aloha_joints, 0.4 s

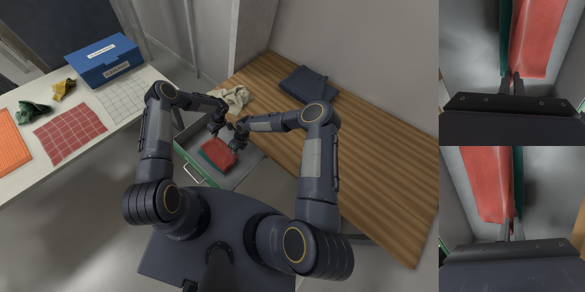R joints -5 83 21 78 -50 45 -4, 447 39 752, -17 10 -98, 84 -50 -20, 7. L joints 17 80 26 70 -65 62 -80, 526 177 743, -17 10 -98, -85 50 19, 7. Torso joints 590. Base. Head 15 62. Camera 37 17 1585, 45 12 -88, 26 -97 0
[0.297, 1.400, 0.462, 1.220, -1.140, 1.075, -1.404, 0.07, -0.081, 1.449, 0.374, 1.365, -0.879, 0.794, -0.067, 0.07, 0.590, 0.000, 0.000, 0.000, 0.262, 1.082]

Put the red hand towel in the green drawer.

[0.345, 1.407, 0.438, 1.288, -1.228, 0.866, -1.346, 0.04, -0.189, 1.469, 0.237, 1.392, -0.991, 0.663, 0.105, 0.04, 0.590, 0.000, 0.000, 0.000, 0.259, 1.081]
